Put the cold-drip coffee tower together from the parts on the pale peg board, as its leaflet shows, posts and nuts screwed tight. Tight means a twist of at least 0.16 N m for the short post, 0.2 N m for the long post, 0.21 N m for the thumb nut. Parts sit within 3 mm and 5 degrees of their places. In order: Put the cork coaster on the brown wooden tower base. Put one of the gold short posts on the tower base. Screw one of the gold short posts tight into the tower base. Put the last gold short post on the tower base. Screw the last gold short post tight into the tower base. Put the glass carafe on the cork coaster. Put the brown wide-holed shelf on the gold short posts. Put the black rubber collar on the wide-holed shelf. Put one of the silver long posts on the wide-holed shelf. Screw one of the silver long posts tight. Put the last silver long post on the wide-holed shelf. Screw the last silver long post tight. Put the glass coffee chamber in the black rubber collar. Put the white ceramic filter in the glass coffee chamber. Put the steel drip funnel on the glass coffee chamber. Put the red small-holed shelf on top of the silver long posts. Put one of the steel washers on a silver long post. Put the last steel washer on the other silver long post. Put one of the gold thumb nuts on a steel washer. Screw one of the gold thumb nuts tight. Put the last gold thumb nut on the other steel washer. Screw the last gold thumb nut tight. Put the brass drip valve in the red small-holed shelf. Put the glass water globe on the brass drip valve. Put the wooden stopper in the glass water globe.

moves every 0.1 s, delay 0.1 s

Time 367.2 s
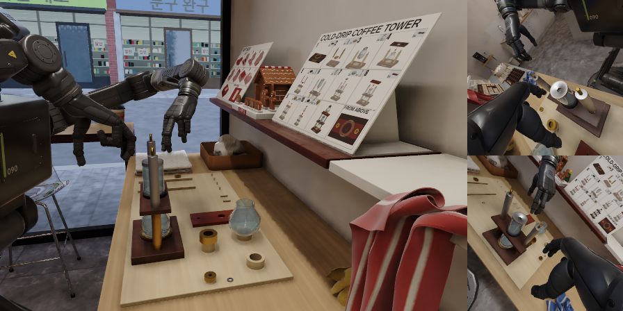C517 R435549410501600500583500556073t515503624i524591625m506591625r490541565l478539559e386508323 L466560474500600499522501597096t515509624i524400626m506397626r490460566l479461559e418522547

L538543531500481499500e498518510
L536542530500482499500e500516506
L538542531501482499500e503519502
L538544530501482500500e506521498
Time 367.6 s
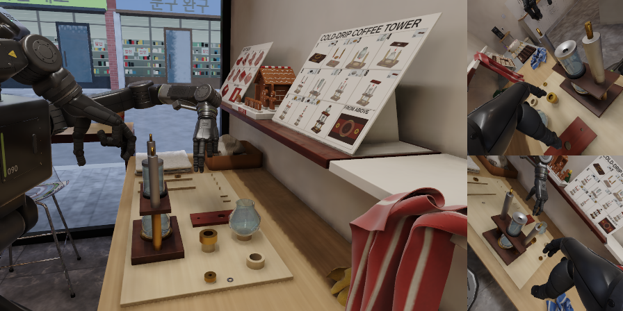C517 R434549411501600500583500556073t515503624i524591625m506591625r490541565l478539559e386508323 L483579487500600499495501600095t515510624i524401627m506397626r490460566l479461559e419530550

L532548525500484500500e506522497
L524553520500487499500e506524497
L514557512500492499500
L507558506
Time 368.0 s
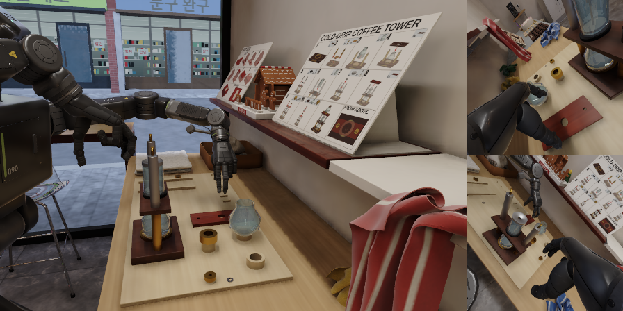C517 R435549411501600500583500556073t515503624i524591625m506591625r490541565l478539559e386508323 L494602496500600499476501597095t515510624i524401627m506397626r490460566l479461559e421541548

L502547501500499499500
L500530499
L500515499
hold
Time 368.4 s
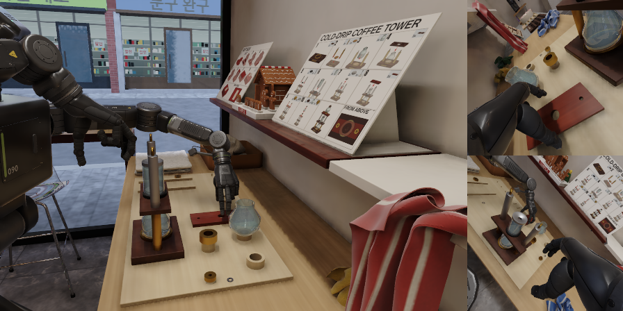C517 R435549411501600500583500556073t515503624i524591625m506591625r490541565l478539559e386508323 L495617497500600499475501597095t515510624i524402627m506397626r490460566l479461559e422549547

L499500500
hold
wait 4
L500498499
hold
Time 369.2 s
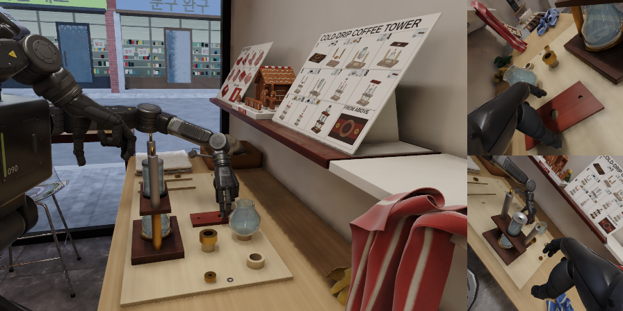C517 R435549411501600500583500556073t515503624i524591625m506591625r490541565l478539559e386508323 L495617497500600499475501597095t515510624i524402627m506397626r490460566l479461559e422550547

hold
hold
L499508499e502501497
L499516499
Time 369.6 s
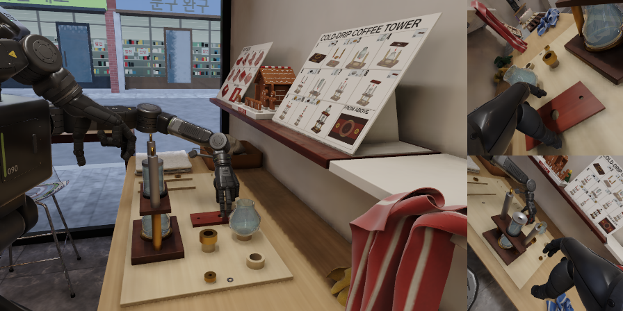C517 R434549411501600500583500556073t515503624i524591625m506591625r490541565l478539559e386508323 L495619496501600499475501597095t515510624i524402627m506397626r490460566l479461559e423550546

L500519499
L500517500
L499511500
hold
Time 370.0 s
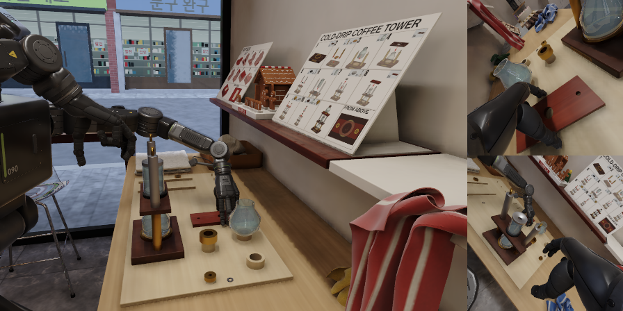C517 R435549411501600500583500556073t515503624i524591625m506591625r490541565l478539559e386508323 L495626496500600499475501597095t515510624i524402627m506397625r490460566l479461559e423554544

L499499500501500500500
Lt500496501i500497499m500503500
Lt500494501i500499499m500505500
Li500499499
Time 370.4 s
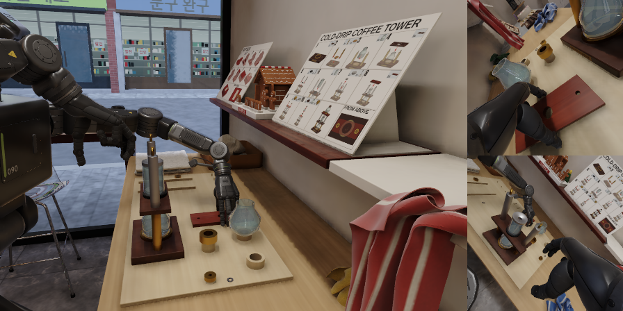C517 R434549410501600500583500556073t515503624i524591625m506591625r490541565l478539559e386508323 L495626496500600500475500597091t515506625i523402627m506399625r490460566l479461559e424553544

Lt500496500m500505500
Lt500497499m500505500
Lt500497499m500505500
Lt500496500i501492498m500505500
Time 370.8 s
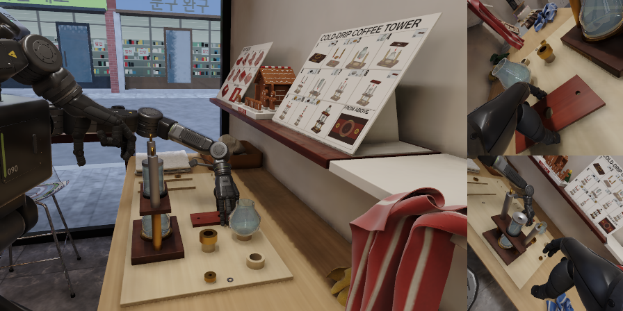C517 R434549411501600500583500556073t515503624i524591625m506591625r490541565l478539559e386508323 L495626496500600500475500597082t515501624i523404627m506404625r490460566l479461559e424553544

Lt500494500m500505500
Lt500499500m500505500
Lt500499500m500501500
Lt500491501i499503501m500505500r500500499l500500499
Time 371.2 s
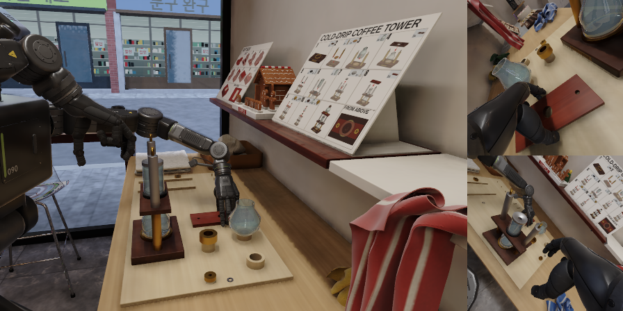C517 R434549411501600500583500556073t515503624i524591625m506591625r490541565l478539559e386508323 L495626496500600500475500597083t515500624i524396625m506407625r490460566l479461559e424553544

Lt500482501i499508502m500508500r500500497l500500497
Lt501478500i499510503m500511500
Lm500512500r500500497l501500497
Lt500481499m500514499r500500497
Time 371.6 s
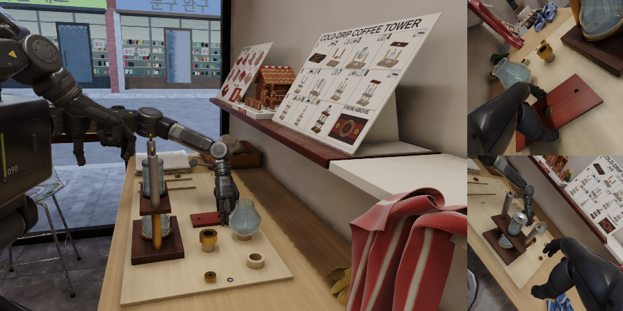C517 R434549411501600500583500556073t515503624i524591625m506591625r490541565l478539559e386508323 L495626496500600500475500597076t516495625i523403627m506406625r490460563l479460556e423553544

Ll500499498
Lr500500497l500500498
L499500500l500500498
Li500504501r500499497l500499498
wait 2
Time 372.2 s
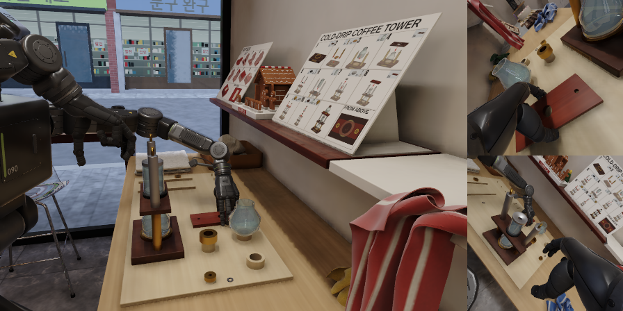C517 R434549411501600500583500556073t515503624i524591625m506591625r490541565l478539559e386508323 L495626496500600500475500597076t516495625i523403627m506406625r490459558l479459553e423553544

L499487500t499481499r499499499l500499499
L499473500
L500460500
L499456500r500499499l500500499e496476506
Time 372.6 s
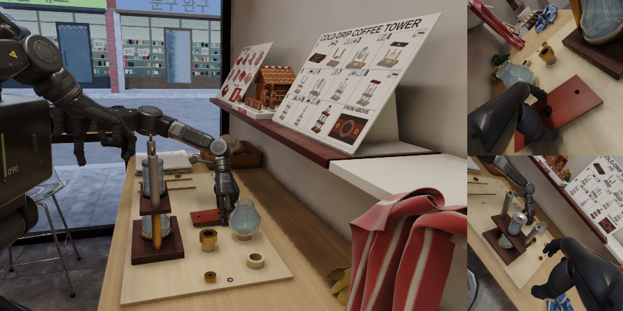C517 R435549411501600500583500556073t515503624i524591625m506591625r490541565l478539559e386508323 L495619496500600500475500597076t515495625i523403627m506406625r490458557l478458552e423549546

L498455499e498476504
L498455499e496478504
L497455498500498500500e496477504
L496456497500497500500e495476504
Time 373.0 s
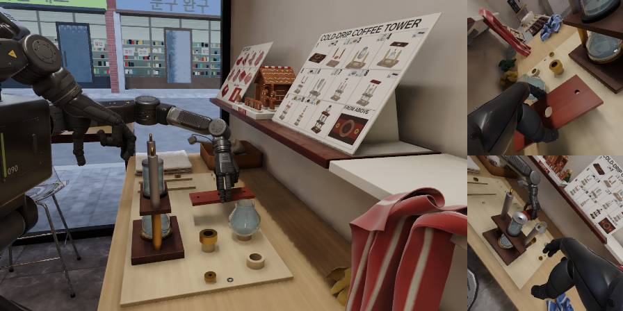C517 R434549411501600500583500556073t515503624i524591625m506591625r490541565l478539559e386508323 L495600496501600500475500597076t515495625i523403627m506406625r490458556l478458551e421539548

L494456495500495500500
L491456494500493500500
L489457492500490500500
Re500500500 L485457488500487500500e486472508
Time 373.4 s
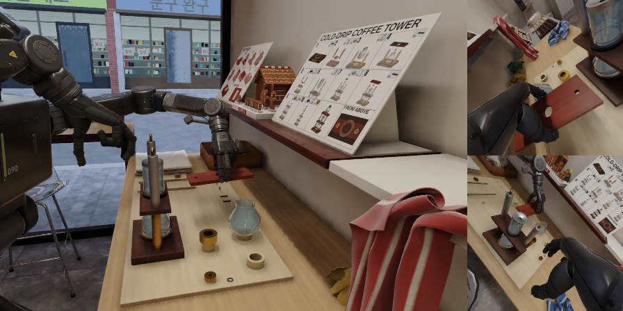C517 R435549411501600500583500556073t515503624i524591625m506591625r490541565l478539559e386508323 L492582494501600500466500594076t515495625i523403627m506406625r490458556l478458551e417529552

L478454483500480500500e480465510
L471453478500474500500e476461509
L465455474499469500500e473455504
L462462473499467501500e474452496
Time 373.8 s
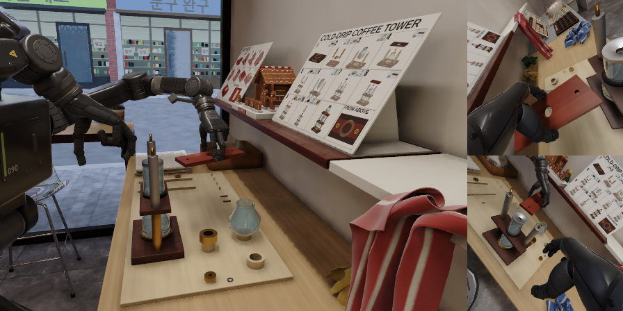C517 R434549411501600500583500556073t515503624i524591625m506591625r490541565l478539559e386508323 L483563486501600501438500579076t515495625i523403627m506406625r490458556l478458551e407512555

L462465472499466501500e476450486
L462465470500464500500e479450477
L462466470500463501500e487460473
L462465469500463501500e493465467
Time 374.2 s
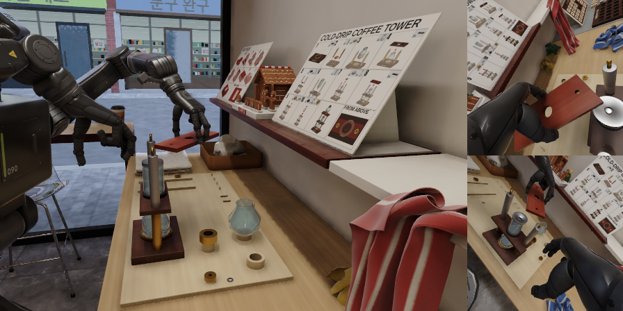C517 R434549411501600500583500556073t515503624i524591625m506591625r490541565l478539559e386508323 L466549474501600501408501538076t515495625i523403627m506406625r490458556l478458551e398493547

L463466469500463500500e497468461
L463467470500463500500e498470456
L470484476499471501500e505483464
L479507484499480501500e509494474
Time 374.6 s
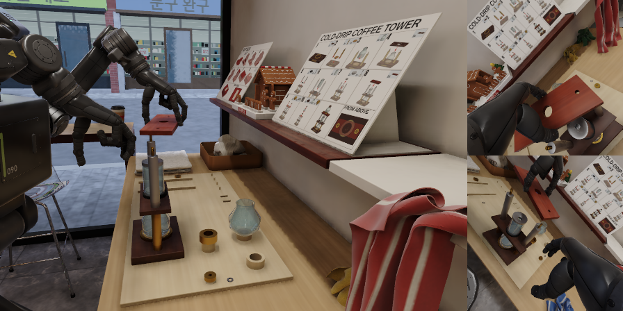C517 R434549410501600500583500556073t515503624i524591625m506591625r490541565l478539559e386508323 L451535462501600501401502487076t515495625i523403627m506406625r490458556l478458551e397481531

L489522493500489501500
L497523499
L500517502
L499508502
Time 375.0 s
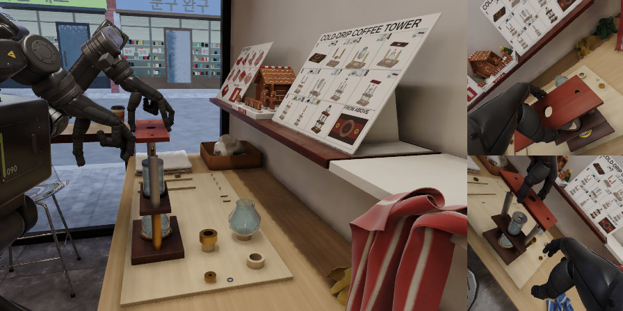C517 R434549410501600500583500556073t515503624i524591625m506591625r490541565l478539559e386508323 L447544458501600501404501473076t515495625i523403627m506406625r490458556l478458551e401482527

L499502501
hold
hold
hold
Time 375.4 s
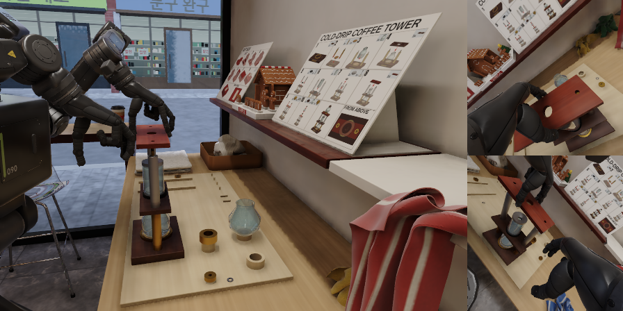C517 R434549410501600500583500556073t515503624i524591625m506591625r490541565l478539559e386508323 L447545459500600501404501473076t515495625i523403627m506406625r490458556l478458551e401482527

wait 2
L499499502
hold
Lt501481499r500499500
hold
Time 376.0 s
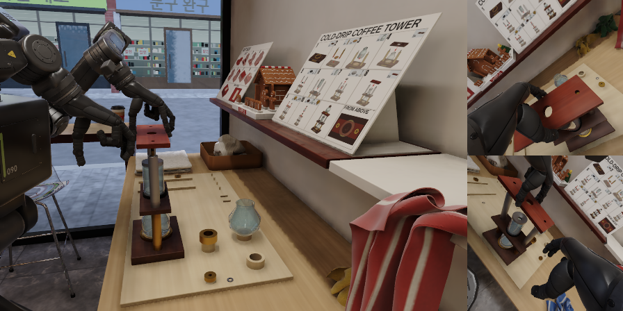C517 R434549410501600500583500556073t515503624i524591625m506591625r490541565l478539559e386508323 L447545459500600501404501473076t515495625i523403627m506406625r490458556l478458551e401482527

hold
L499502502497500499500
L498505503496501498500
L497505505497501498500
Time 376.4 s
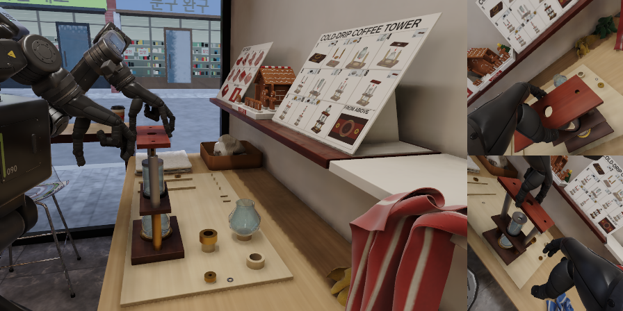C517 R434549410501600500583500556073t515503624i524591625m506591625r490541565l478539559e386508323 L447547459502600498404501474076t516495625i523403627m506406625r490457556l478458551e401483530

L498502504
L500500500
L501500497
L501500499
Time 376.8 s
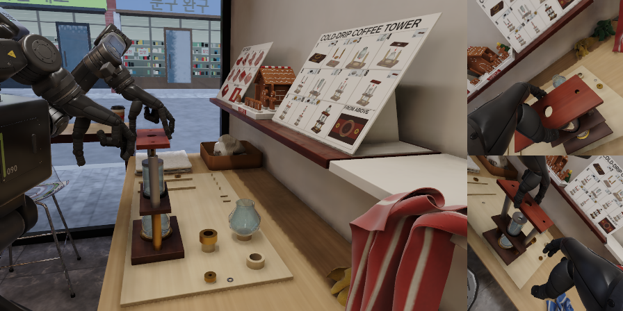C517 R434549410501600500583500556073t515503624i524591625m506591625r490541565l478539559e386508323 L447547459503600497403502474076t516495625i523403627m506406625r490457556l478458551e401483530

L500500502
L499500503
L499500503
L499499500
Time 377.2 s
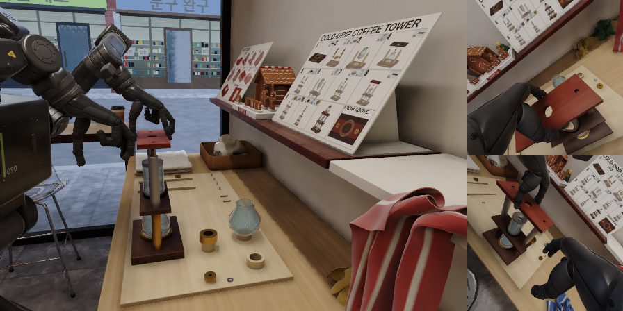C517 R434549410501600500583500556073t515503624i524591625m506591625r490541565l478539559e386508323 L447548460503600497403502474076t516495625i523403627m506406625r490457556l478458551e401484531

L499499497t499481499
L498500498
L497500501
L497499503
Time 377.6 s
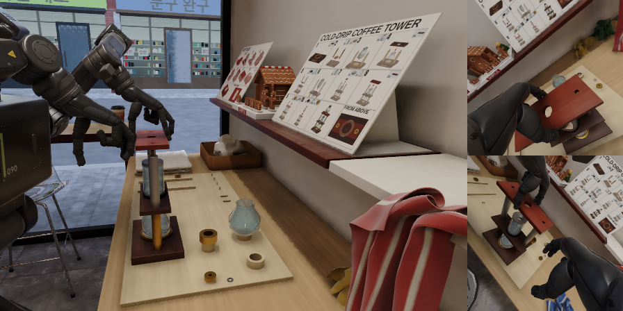C517 R434549410501600500583500556073t515503624i524591625m506591625r490541565l478539559e386508323 L447548459503600497403502474076t515495625i523403627m506406625r490457556l478458551e401483530

L497499503
L499499500
L500499498
L501499499
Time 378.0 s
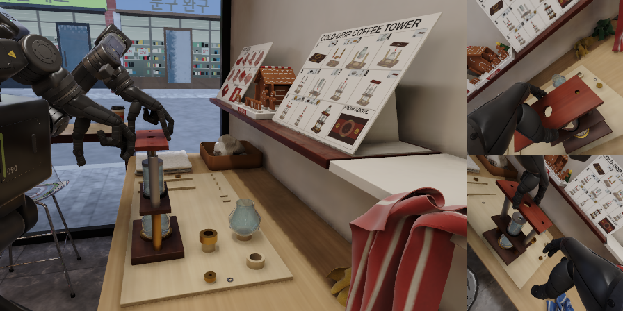C517 R434549410501600500583500556073t515503624i524591625m506591625r490541565l478539559e386508323 L446548459503600497403502474076t515495625i523403627m506406625r490457556l478458551e401483530

L501499502
L500500503
L500501502
hold
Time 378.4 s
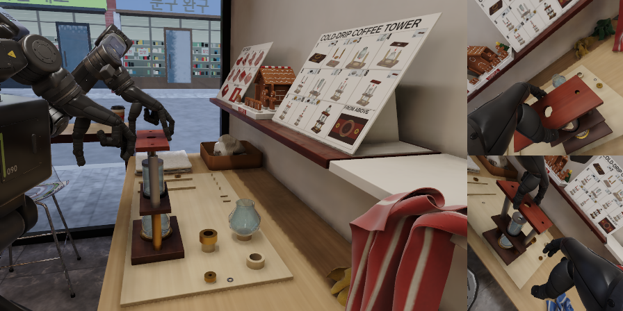C517 R434549410501600500583500556073t515503624i524591625m506591625r490541565l478539559e386508323 L447549459503600497403502474076t515495625i523403627m506406625r490457556l478458551e402484530

hold
hold
L499501501e498498499
L499503501
L499503502
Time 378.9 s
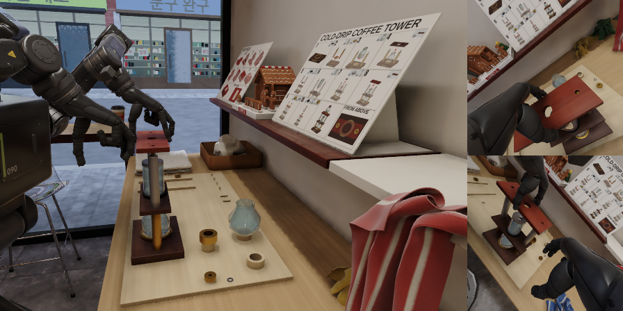C517 R434549410501600500583500556073t515503624i524591625m506591625r490541565l478539559e386508323 L447550459503600497403502474076t515495625i523403627m506406625r490457556l478458551e401483530

L499502502
L500500500
L501500498
hold
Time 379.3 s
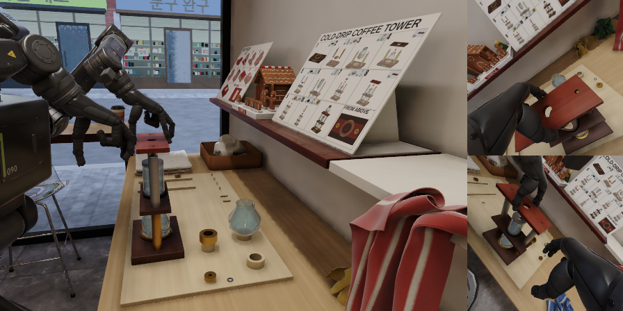C517 R434549410501600500583500556073t515503624i524591625m506591625r490541565l478539559e386508323 L447550459503600497403502474076t515495625i523403627m506406625r490457556l478458551e402484530

L500499502
L499499503
L499499503
L499500500
